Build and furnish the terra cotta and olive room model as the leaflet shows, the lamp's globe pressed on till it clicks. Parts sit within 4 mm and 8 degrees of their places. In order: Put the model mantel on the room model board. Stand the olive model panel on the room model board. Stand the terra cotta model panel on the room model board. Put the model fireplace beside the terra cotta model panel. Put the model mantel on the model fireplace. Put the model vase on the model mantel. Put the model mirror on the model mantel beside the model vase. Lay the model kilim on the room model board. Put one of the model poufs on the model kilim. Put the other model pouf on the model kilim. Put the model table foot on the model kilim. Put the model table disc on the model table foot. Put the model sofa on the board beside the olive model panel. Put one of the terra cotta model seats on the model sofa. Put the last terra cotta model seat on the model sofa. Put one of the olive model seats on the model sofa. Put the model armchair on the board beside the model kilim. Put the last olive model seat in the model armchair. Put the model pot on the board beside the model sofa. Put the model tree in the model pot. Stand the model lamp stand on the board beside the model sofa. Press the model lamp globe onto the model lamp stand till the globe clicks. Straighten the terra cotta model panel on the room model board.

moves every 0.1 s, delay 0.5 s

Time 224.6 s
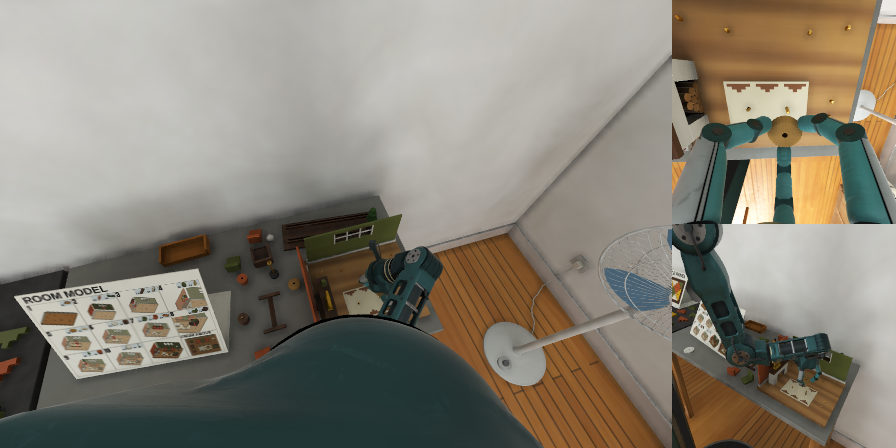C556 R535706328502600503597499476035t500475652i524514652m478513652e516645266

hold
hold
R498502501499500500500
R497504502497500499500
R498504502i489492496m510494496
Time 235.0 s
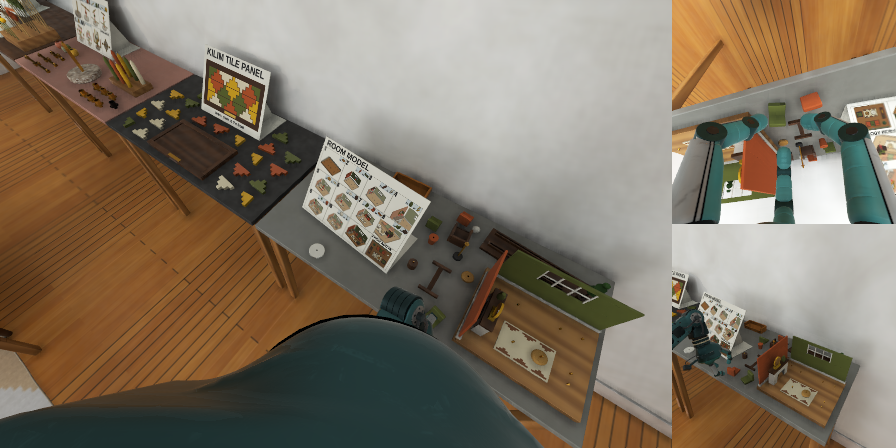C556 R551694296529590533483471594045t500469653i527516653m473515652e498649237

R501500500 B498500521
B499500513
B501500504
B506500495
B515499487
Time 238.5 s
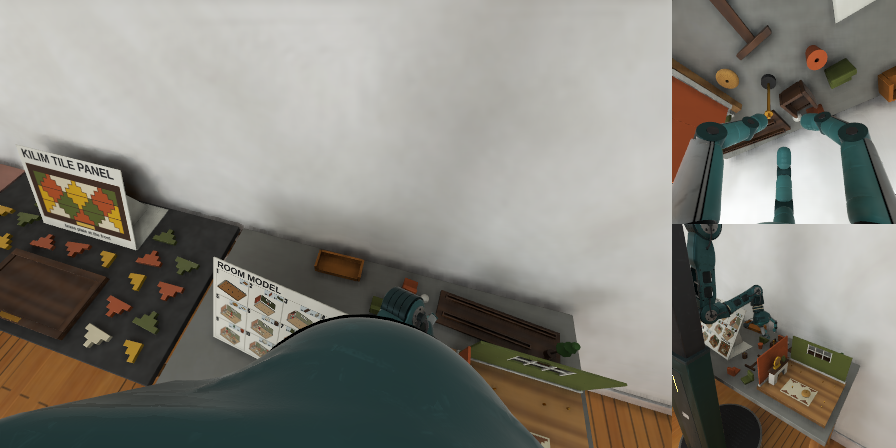C556 R551694296529590533483471594045t500469653i527516653m473515652e498649238

R528512474486497505500m495503500
R529517473483497507500
R524520477483496509500
R517523482485496510500
R510524489488498509500
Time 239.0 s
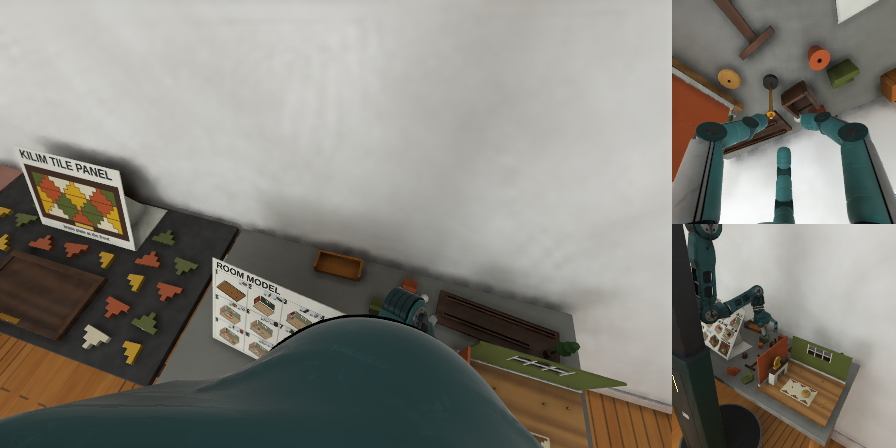C556 R555695293527592529482475595050t500466653i529517653m472516653e499649240

R505522495492499506500
R502513499496499503500
R500504500
hold
R499500500
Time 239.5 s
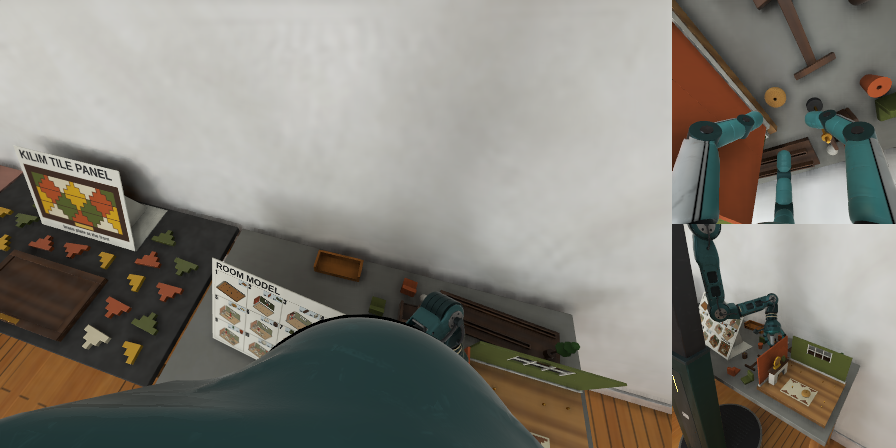C556 R566706280510599504478498597057t500463653i532518653m468519652e508649251

hold
R500503500
R500505500
R500506500
R499506500
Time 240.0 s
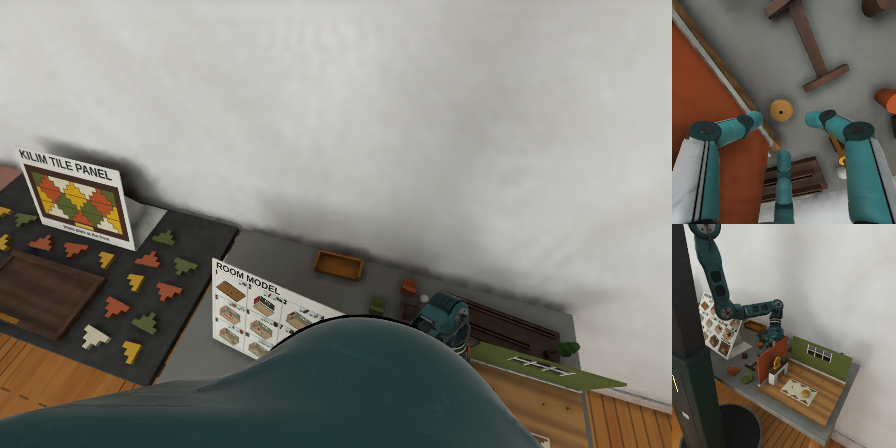C556 R567711279506600499477503597057t500463653i532519653m468519652e510648253

R499505500
R499505500499500500500
R500505500
R500505500
R500506500
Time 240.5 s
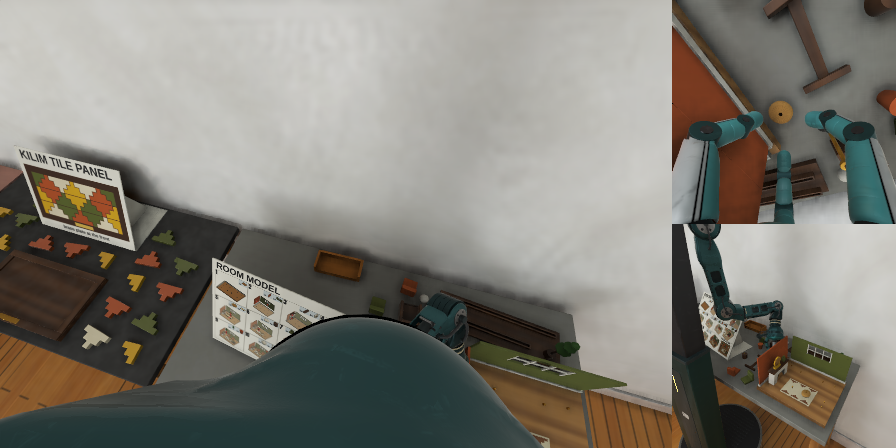C556 R566713279506600499477503597058t500463653i532519653m468519652e510648253

R500506500
R500506500
R499506500
R500505500
R500505500
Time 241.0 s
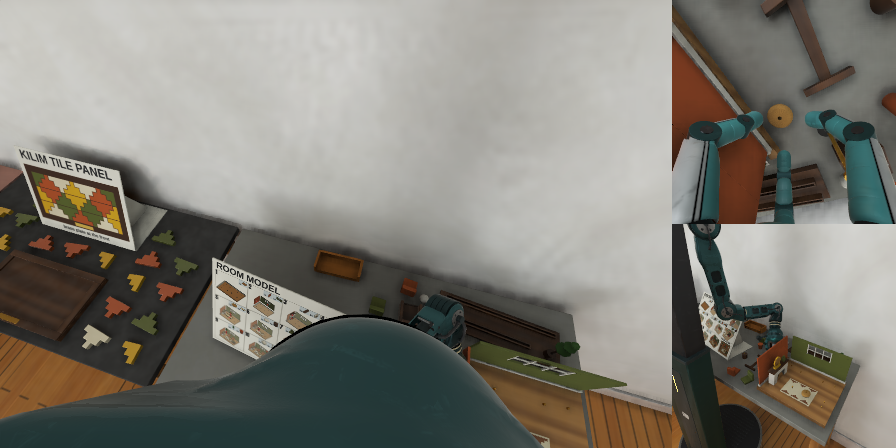C556 R566716279506600498477503597058t500463653i532519653m468519652e511648253

R500506500
R500506500
R500506500
R500505500
R500505500
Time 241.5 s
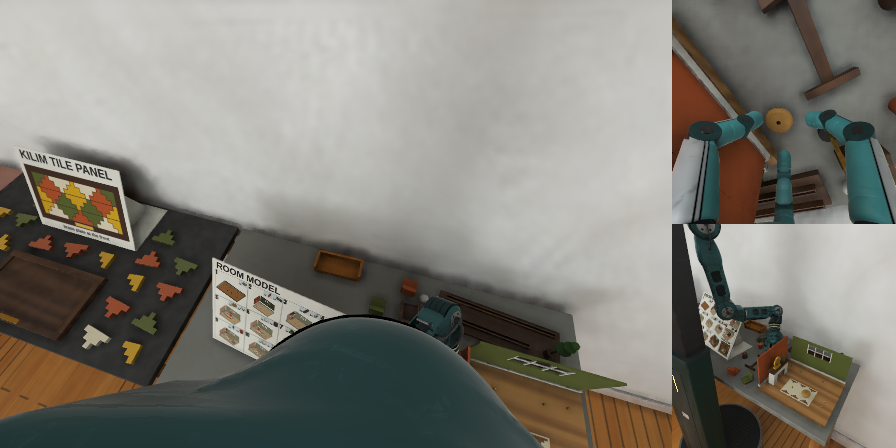C556 R566719279506600498477503597058t500463653i532519653m468519652e511648254

R500506501
R500506501
R500505500
R500505500
R500506500
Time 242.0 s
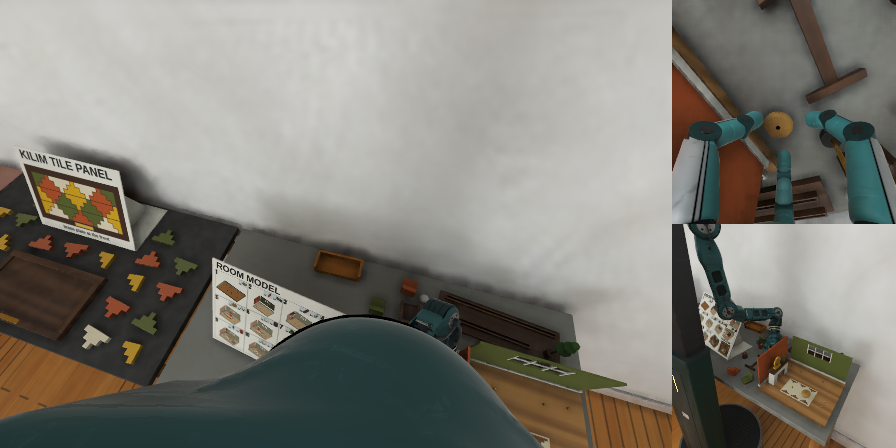C556 R566723279506600498477504597058t500463653i532519653m468519652e512648254

R500506500
R500505500
R500505500
R500504500
R500499500
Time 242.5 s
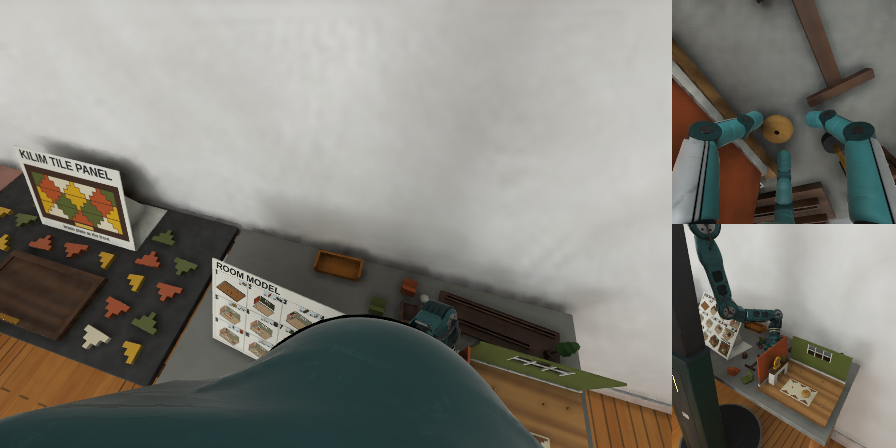C556 R566726279506600498477503597058t500463653i532519653m468519652e513648255

hold
R501500500
hold
hold
hold
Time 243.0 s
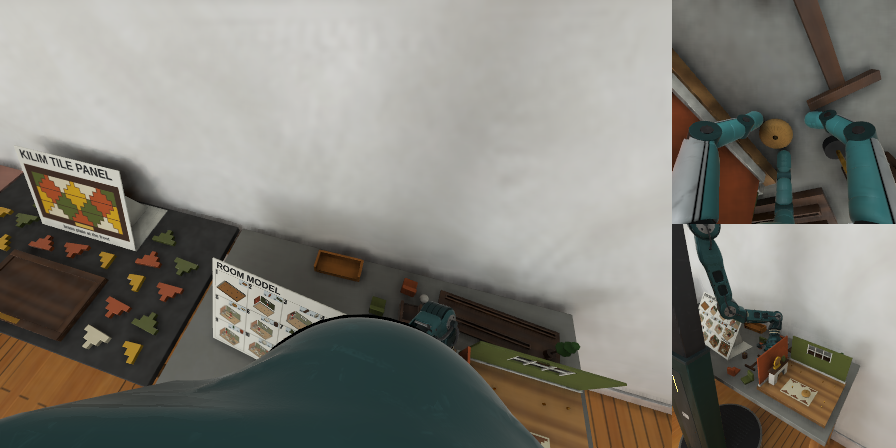C556 R566728279505600498476503597057t500463653i532518652m468519652e514648255

R500501500t500506500i495497500m505497500
Rt500512500i490494500m510495500
Rt500512500i489494500m510494500
Rt500502500i495497500m504498500
Rt500503498i497498498m505497498
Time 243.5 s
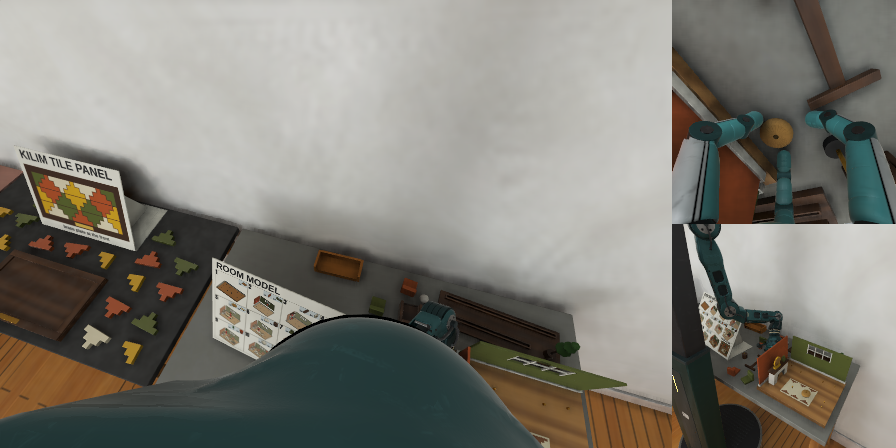C556 R566727279506600498477503597058t500463653i532519653m468519652e513648255

R499501501t500507496i494497496m509495495
Rt500509496i493496496m510494495
R500499500t500507497i497498498m508496497
Rt500507498i498499499m509495497
R500498500t500508497i498499499m510494496
